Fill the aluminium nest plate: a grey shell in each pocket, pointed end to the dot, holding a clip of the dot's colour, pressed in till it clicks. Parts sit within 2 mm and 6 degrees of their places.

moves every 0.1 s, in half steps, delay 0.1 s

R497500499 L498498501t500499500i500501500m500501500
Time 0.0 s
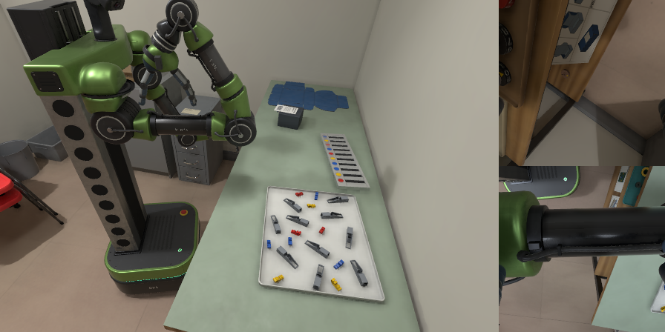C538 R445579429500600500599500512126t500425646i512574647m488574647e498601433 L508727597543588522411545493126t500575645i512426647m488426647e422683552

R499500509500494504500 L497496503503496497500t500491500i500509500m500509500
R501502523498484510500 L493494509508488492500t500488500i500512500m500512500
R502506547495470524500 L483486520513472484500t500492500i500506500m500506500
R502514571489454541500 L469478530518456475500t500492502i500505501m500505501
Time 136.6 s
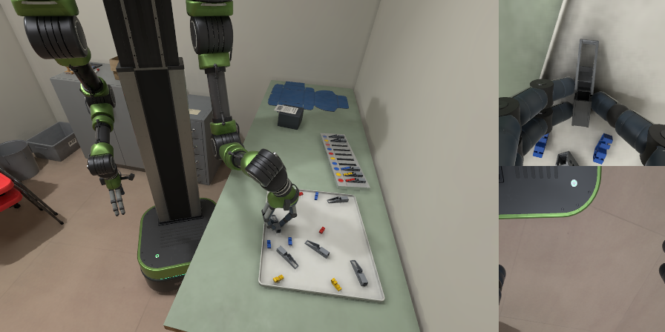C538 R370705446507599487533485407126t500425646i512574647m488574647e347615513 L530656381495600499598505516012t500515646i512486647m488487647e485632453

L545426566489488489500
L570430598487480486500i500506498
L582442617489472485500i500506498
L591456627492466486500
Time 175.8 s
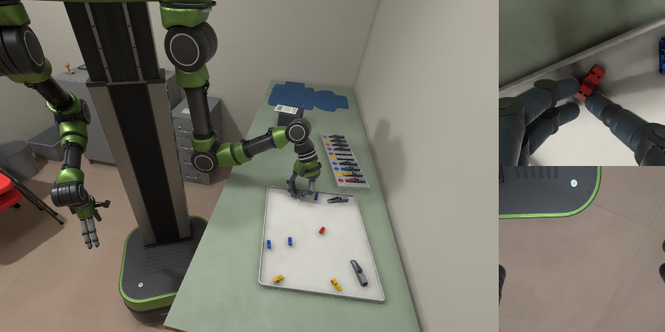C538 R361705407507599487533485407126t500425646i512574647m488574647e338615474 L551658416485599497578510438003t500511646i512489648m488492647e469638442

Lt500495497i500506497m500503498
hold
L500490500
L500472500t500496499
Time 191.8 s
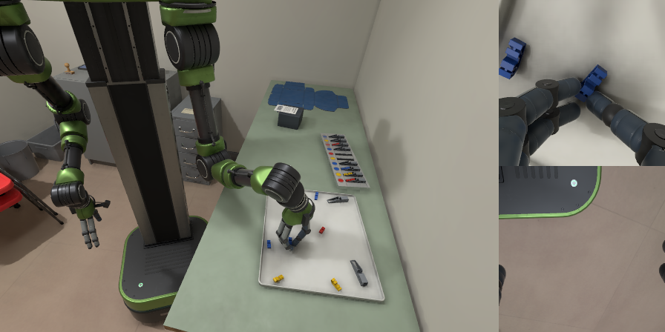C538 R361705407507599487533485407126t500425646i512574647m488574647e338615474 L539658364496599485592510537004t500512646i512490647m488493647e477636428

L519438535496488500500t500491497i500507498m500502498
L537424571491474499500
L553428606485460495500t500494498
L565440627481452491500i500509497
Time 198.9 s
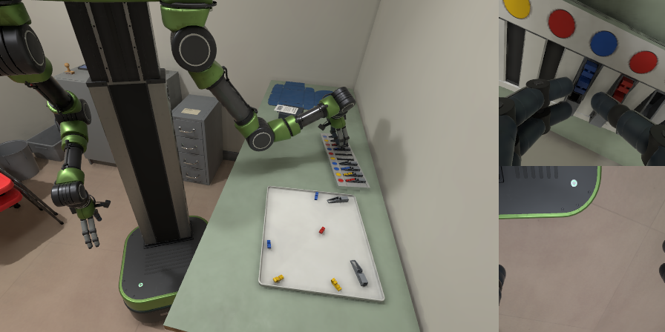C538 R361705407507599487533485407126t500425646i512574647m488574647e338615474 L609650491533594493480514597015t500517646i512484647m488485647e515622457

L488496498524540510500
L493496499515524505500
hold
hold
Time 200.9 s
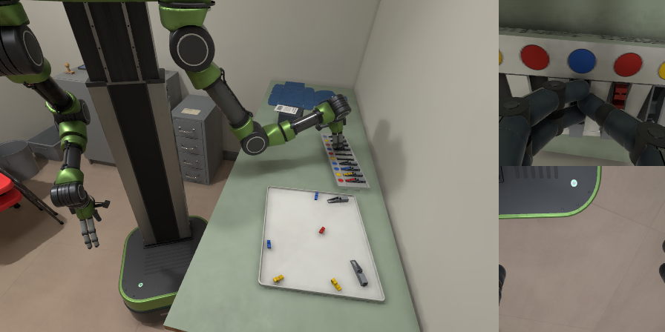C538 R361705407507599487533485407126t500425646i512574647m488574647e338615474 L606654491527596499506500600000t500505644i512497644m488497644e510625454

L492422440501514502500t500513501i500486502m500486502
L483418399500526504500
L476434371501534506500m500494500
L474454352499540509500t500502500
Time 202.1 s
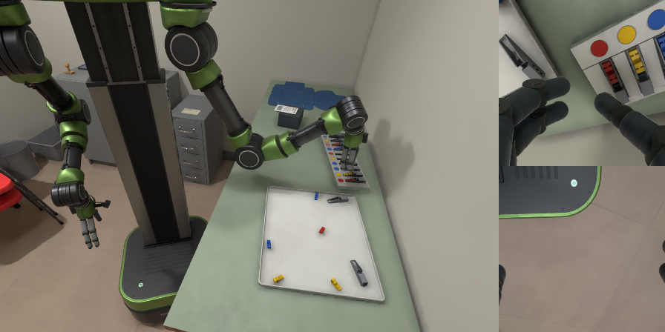C538 R361705407507599487533485407126t500425646i512574647m488574647e338615474 L597636427511599490562502579020t500519645i512482647m488482646e508626435

L472500342503546507500
L472502342505546507500
L472504342505546507500
L473508344504544505500
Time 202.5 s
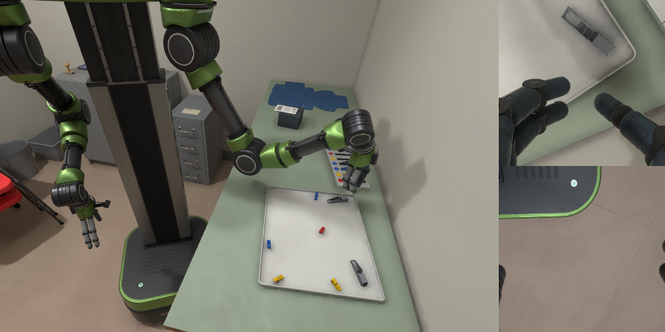C538 R361705407507599487533485407126t500425646i512574647m488574647e338615474 L593636401504599491580503559020t500519645i512482647m488482646e508625426

L473512344504544505500
L473516344504542505500
L473520344504542505500
L473526344506540504500
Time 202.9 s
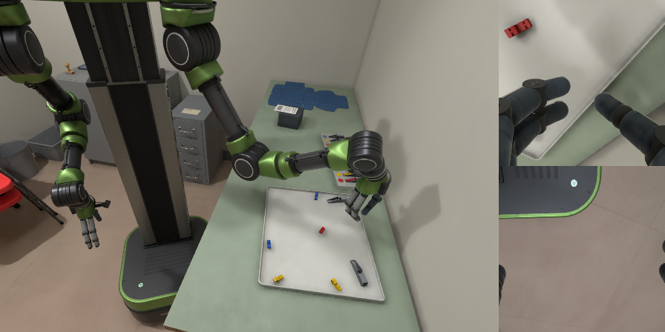C538 R361705407507599487533485407126t500425646i512574647m488574647e338615474 L588639374498600494593504537020t500519645i512482647m488482646e509622415

L473532349506540504500
L475540363505536502500
L479546383503530501500
L485544417501518502500
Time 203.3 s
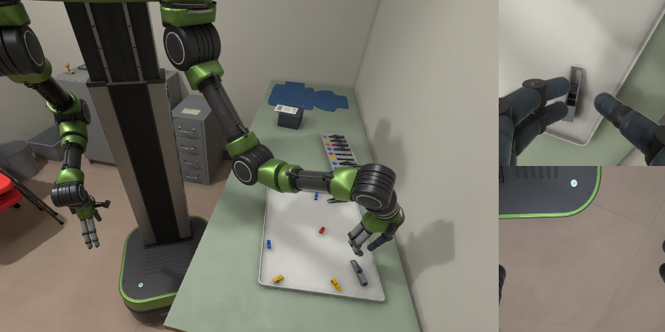C538 R361705407507599487533485407126t500425646i512574647m488574647e338615474 L584645349495600499599505515020t500519645i512482647m488482646e509616403

L490538452500510500500
L496524480
hold
L498502501
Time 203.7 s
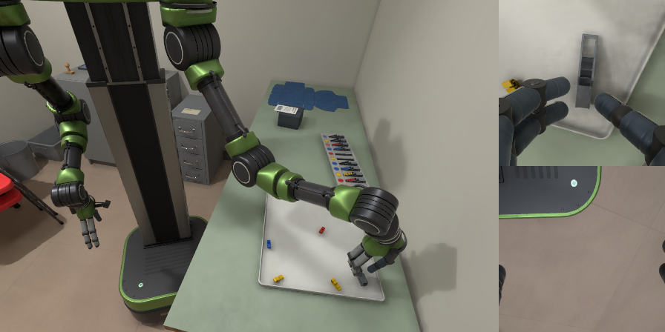C538 R361705407507599487533485407126t500425646i512574647m488574647e338615474 L583651340494600500599506509020t500519645i512482647m488482646e509613398

hold
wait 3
L500498504
hold
hold
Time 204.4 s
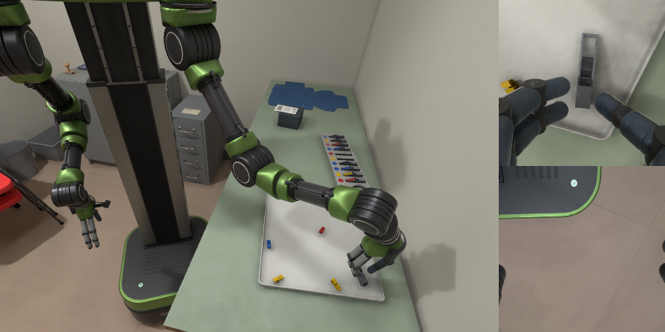C538 R361705407507599487533485407126t500425646i512574647m488574647e338615474 L583651340495600500599505509020t500519645i512482647m488482646e509613398

hold
L497504503
L497512503
L497520503
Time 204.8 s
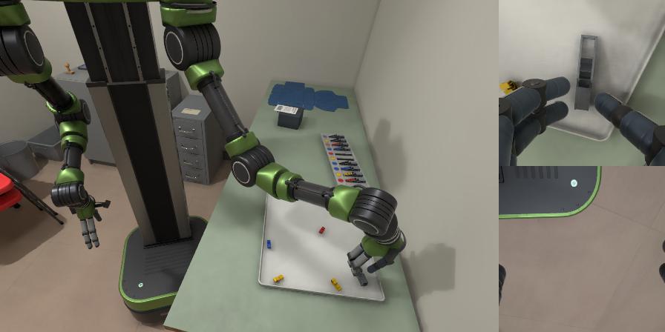C538 R361705407507599487533485407126t500425646i512574647m488574647e338615474 L583652340495600500599505509020t500519645i512482647m488482646e509614399

L497524503
L497524503
L498520501
L498512501
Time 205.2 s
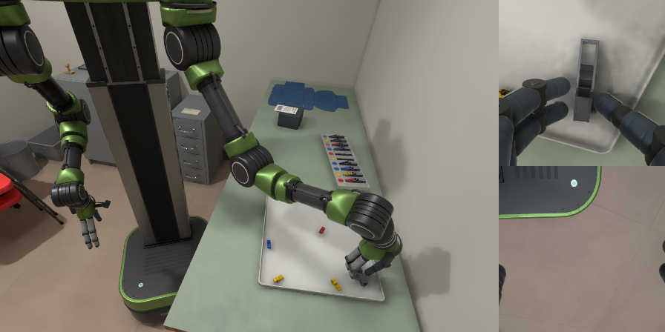C538 R361705407507599487533485407126t500425646i512574647m488574647e338615474 L583656341495600500599505509020t500519645i512482647m488482646e508614399

hold
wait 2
Lt500496500i500504500m500504500
Li500505500m500505500
Lt500495500i500505500
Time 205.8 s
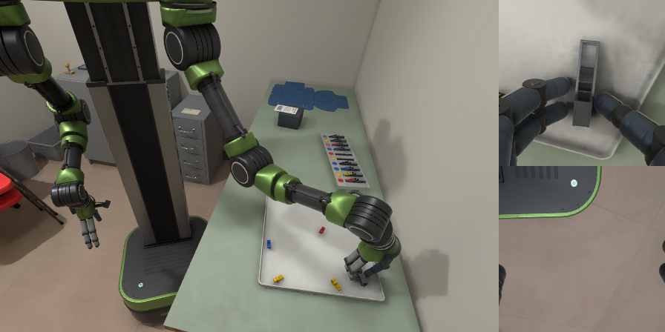C538 R361705407507599487533485407126t500425646i512574647m488574647e338615474 L583657341495600500599505509019t500518645i512482647m488482646e508615399

Lt500495500i500505500m500505500
L498496501t500499500i500501500m500501500
L498480501t500497499i500503499m500503499
L501460508499498498500t500494497i500505498m500505498
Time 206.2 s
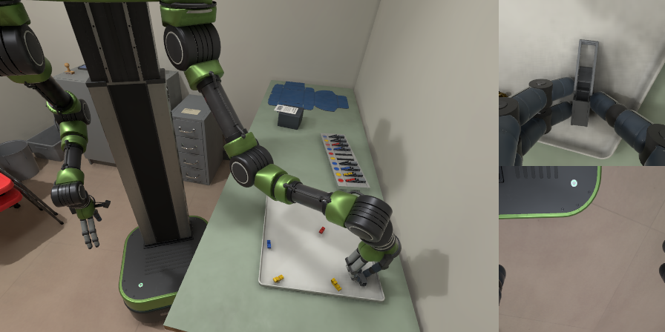C538 R361705407507599487533485407126t500425646i512574647m488574647e338615474 L583657341495600500599505509013t500515646i512486647m488486647e508615399

L507436538497490499500t500491496i500507497m500506497
L517424575498482501500
L524428614498472501500i500508497m500507498
L530440637498464501500m500507498
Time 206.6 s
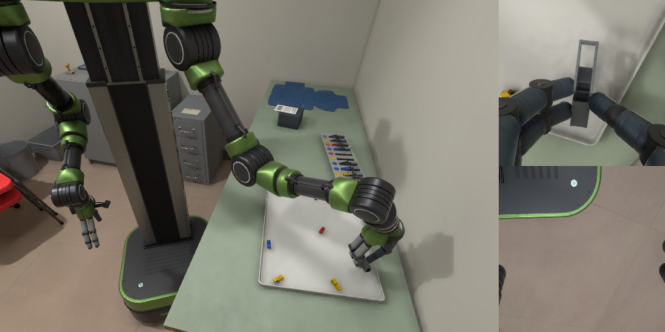C538 R361705407507599487533485407126t500425646i512574647m488574647e338615474 L585647348495600498599505515011t500514645i512486647m488486646e509615401

L534456651498458501500
L535464655498456501500
L534474657500454500500
L534476657499454498500
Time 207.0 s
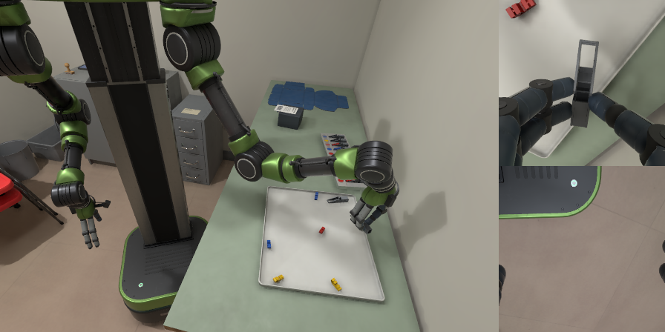C538 R361705407507599487533485407126t500425646i512574647m488574647e338615474 L591640373496600495592506538011t500514645i512487647m488486646e511619411

L535482659499452498500
L534484657499452498500
L534488657499452498500
L534492657499452498500
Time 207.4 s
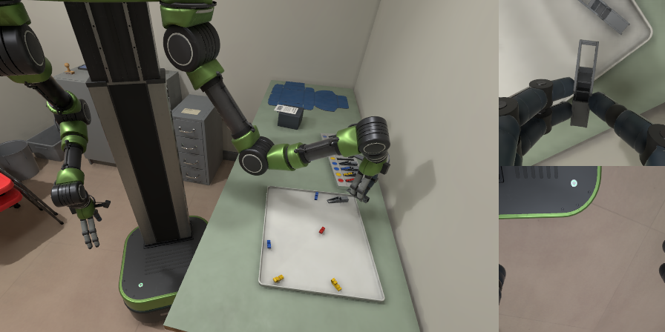C538 R361705407507599487533485407126t500425646i512574647m488574647e338615474 L597637399498600493578506562011t500514645i512487647m488486646e514621421

L534496657499450498500
L534500657499450498500
L534502657499450498500
L534506657499452498500
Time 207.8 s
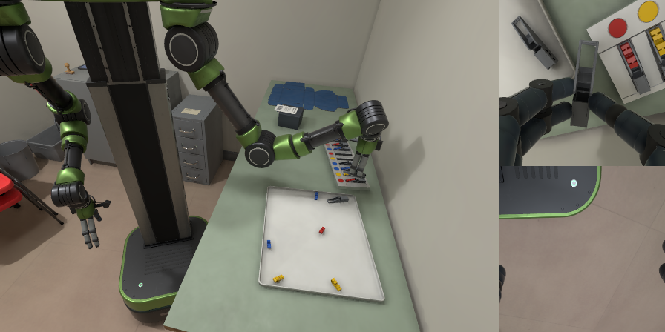C538 R361705407507599487533485407126t500425646i512574647m488574647e338615474 L603637426501600492557506582011t500514645i512487647m488486646e517620430

L534510657501452497500
L533514655501454497500
L535522655501454497500
L534528651500454496500
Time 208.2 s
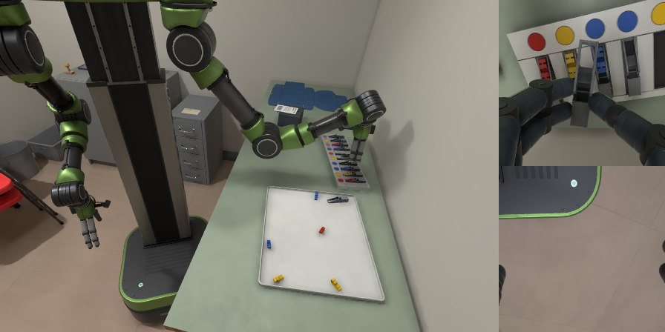C538 R361705407507599487533485407126t500425646i512574647m488574647e338615474 L609639452504600492532506595011t500514645i512487647m488486646e522618440

L530538637500460496500
L524544618501466497500
L515544583501478497500
L510538550501486497500
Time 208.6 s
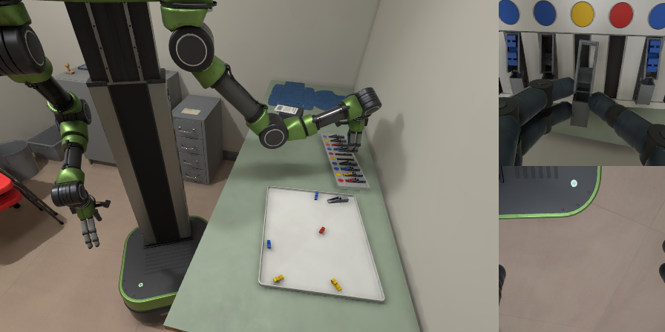C538 R361705407507599487533485407126t500425646i512574647m488574647e338615474 L615646475507599493510506599011t500514645i512487647m488486646e526614450

L503524523
hold
hold
hold
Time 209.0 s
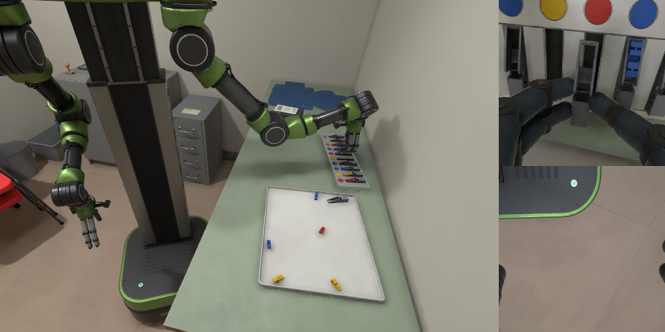C538 R361705407507599487533485407126t500425646i512574647m488574647e338615474 L616650480508599494506506600011t500514645i512487647m488486646e527613453

hold
hold
hold
L498498496
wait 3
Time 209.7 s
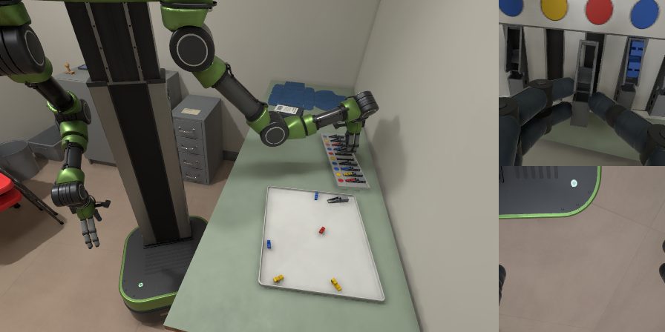C538 R361705407507599487533485407126t500425646i512574647m488574647e338615474 L616650479509599494506506600011t500514645i512487647m488486646e527613453

L500502504501498502500
L499506509
L500510511
L501512506500498500500
L499514503
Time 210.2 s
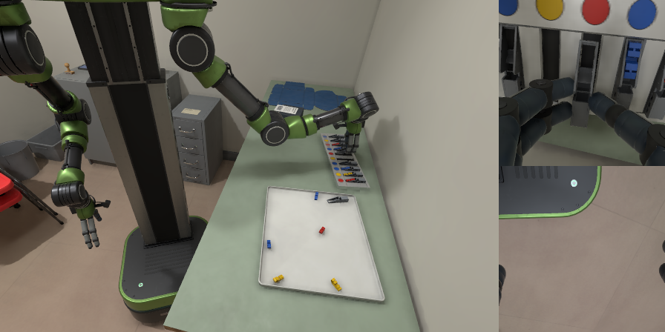C538 R361705407507599487533485407126t500425646i512574647m488574647e338615474 L616651480508600494505505600011t500514645i512487647m488486646e527613453

L497514499
L496514500
L496510500499500503500
L494506501500500504500
